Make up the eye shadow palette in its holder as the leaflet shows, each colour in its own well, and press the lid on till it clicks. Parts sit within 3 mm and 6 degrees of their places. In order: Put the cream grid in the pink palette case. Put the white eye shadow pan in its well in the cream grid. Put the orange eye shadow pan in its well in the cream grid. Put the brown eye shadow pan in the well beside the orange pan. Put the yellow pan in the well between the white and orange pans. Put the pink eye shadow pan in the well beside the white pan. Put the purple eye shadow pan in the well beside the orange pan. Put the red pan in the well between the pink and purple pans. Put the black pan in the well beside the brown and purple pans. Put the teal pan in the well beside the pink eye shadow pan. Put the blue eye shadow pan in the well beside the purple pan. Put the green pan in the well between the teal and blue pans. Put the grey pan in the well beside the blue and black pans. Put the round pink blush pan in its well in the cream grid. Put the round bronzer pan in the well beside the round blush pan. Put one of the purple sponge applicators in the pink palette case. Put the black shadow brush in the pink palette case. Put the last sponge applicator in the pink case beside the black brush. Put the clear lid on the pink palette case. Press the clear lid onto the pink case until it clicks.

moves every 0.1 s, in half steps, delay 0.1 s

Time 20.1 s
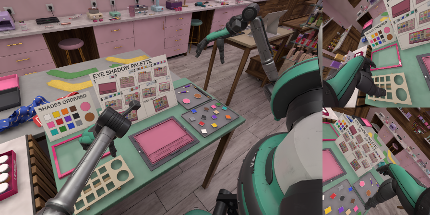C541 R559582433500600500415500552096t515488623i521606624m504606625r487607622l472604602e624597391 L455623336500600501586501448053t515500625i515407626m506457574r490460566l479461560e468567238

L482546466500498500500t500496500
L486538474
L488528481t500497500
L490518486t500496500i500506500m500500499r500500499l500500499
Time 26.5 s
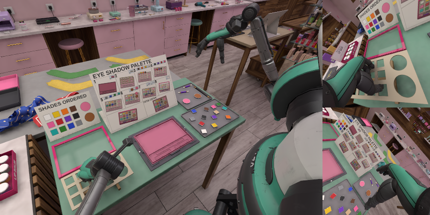C541 R559582433500600500415500552096t515488623i521606624m504606625r487607622l472604602e624597391 L450651328500600501586501450025t515483624i516429625m506456564r490459557l478459552e470578233

R500500500 L535492545500502500500
L538496548r500499499
L538498548500502500500
L538496548
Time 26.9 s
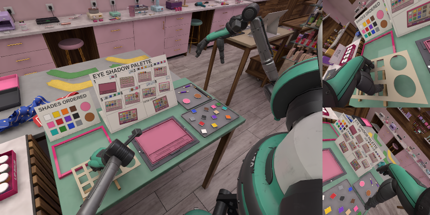C541 R559582433500600500415500553096t515488623i521606624m504606625r487607622l472604602e624597391 L456650336500600501586501449026t515483624i516429625m506455563r490458557l478459551e470579240

L539494546500502500500
L537494545
L533496539500502500500
L528498534
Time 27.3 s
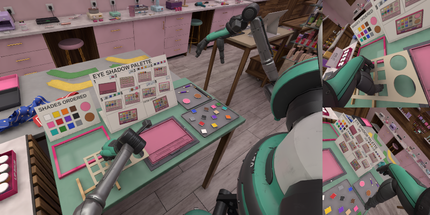C541 R559582433500600500415500552096t515488623i521606624m504606625r487607622l472604602e624597391 L464649345500600501585500448025t515483624i516429625m506455563r490458556l478459551e471580250

L526498528
L523498525
L518496521
L514496516t503485497r500499500
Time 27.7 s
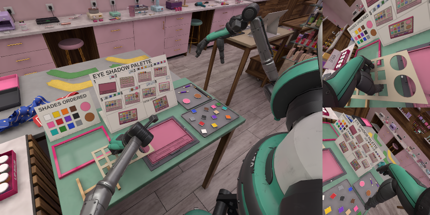C541 R559582433500600500415500552096t515488623i521606624m504606625r487607622l472604602e624597391 L470649353500600501585500447025t515483624i516429625m506455563r490458556l478459551e473581257

L510498512500502500500
L507498509
hold
hold
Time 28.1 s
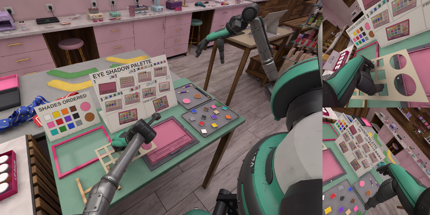C541 R559582433500600500415500552096t515488623i521606624m504606625r487607622l472604602e624597391 L472649355500600501585500447025t517482624i516429625m506455563r490457556l478459551e474581260

Lt500486498
hold
hold
hold
hold
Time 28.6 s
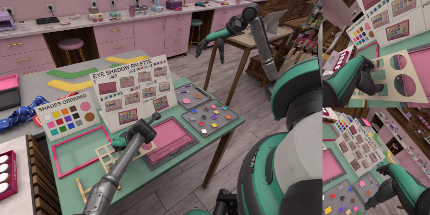C541 R559582433500600500415500552096t515488623i521606624m504606625r487607622l472604602e624597391 L472648355500600501585500447025t516482624i516429625m506455563r490457556l478459551e474581260

hold
L505500504
L511500510
L519500518
L522500521
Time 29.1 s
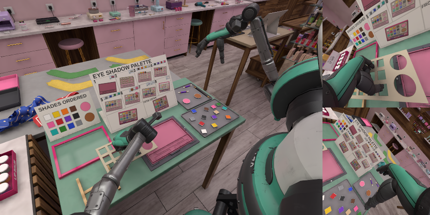C541 R559582433500600500415500552096t515488623i521606624m504606625r487607622l472604602e624597391 L473649356500600501585500447025t516482624i516429625m506455563r490457556l478459551e474582261

L529500525500502500500
L534500529
L542500536500502500500
L547502540500502500500
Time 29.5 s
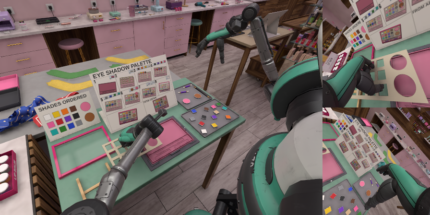C541 R559582433500600500415500552096t515488623i521606624m504606625r487607622l472604602e624597391 L478649361500600501584500446025t516482624i516429625m506455563r490457556l478459551e477582267

L553502542502504501500
L555500543
L554500545500502500500
L554500545500502500500
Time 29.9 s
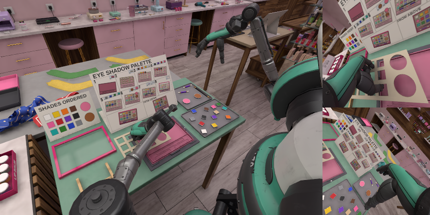C541 R559582433500600500415500552096t515488623i521606624m504606625r487607622l472604602e624597391 L489649370500600501583501444025t516482624i516429625m506455563r490457556l478459551e482584276

L551500542500504500500
L548500538
L539502533
L535504527
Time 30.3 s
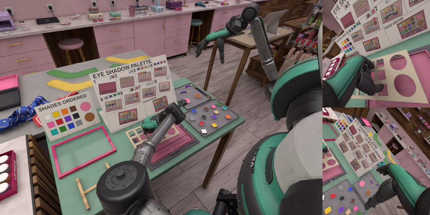C541 R559582433500600500415500552096t515488623i521606624m504606625r487607622l472604602e624597391 L499650379500600501582500443025t516482624i516429625m506455563r490457556l478459551e490584285

L526510522502502501500
L522518516e526516516
L515520512e524520509
L512516509e521520507
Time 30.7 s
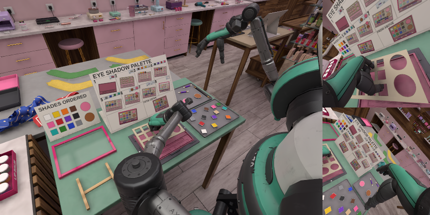C541 R559582433500600500415500552096t515488623i521606624m504606625r487607622l472604602e624597391 L505652384500600501581501442025t516482624i516429625m506455563r490457556l478459551e495586290

L508512507e516518504
L506510506500500500500e514518503
hold
hold
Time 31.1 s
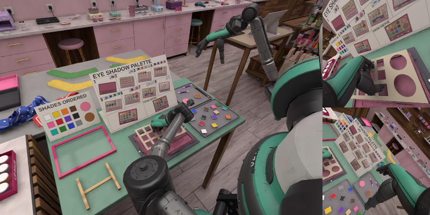C541 R559582433500600500415500552096t515488623i521606624m504606625r487607622l472604602e624597390 L507655385500600501581501442025t516482624i516429625m506455563r490457556l478459551e499590291

hold
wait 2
L501500498
L501504498
L500506500
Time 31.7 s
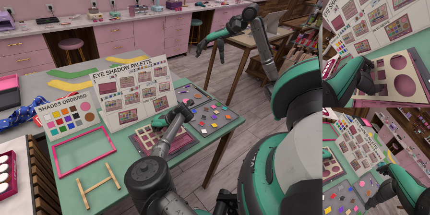C541 R559582433500600500415500552096t515488623i521606624m504606625r487607622l472604602e624597390 L507655386500600501581501442025t516482624i516429625m506455563r490457556l478459551e499590291

L500508500
L502508501
L500506500500498500500
L500504500
